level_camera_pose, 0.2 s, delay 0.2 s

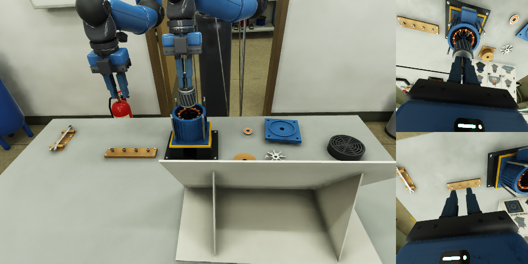R -250 324 603, 0 100 0, 100 0 -4, 23. L -51 288 574, -1 97 -25, 100 0 -4, 11. Camera 525, -4 63 78, 100 6 0
R438581401500600500600500496023 L487572394499597475600500496011

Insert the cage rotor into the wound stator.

L487576394499597474600500496000
